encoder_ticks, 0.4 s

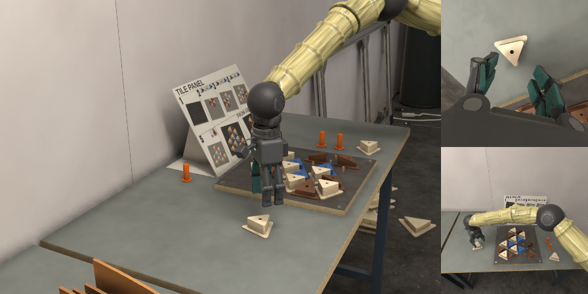R joints 112 -5 36 58 -35 -64 28, 913 107 92, -2 0 -100, 18 -98 -1, 66. Torso joints 662. Base. Camera 1097 1192 625, -6 -93 -35, -100 8 -3
3324,1985,2460,2713,1652,1325,2364,66,662,0,0,2048

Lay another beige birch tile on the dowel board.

3267,1947,2449,2622,1658,1315,2365,66,662,0,0,2048
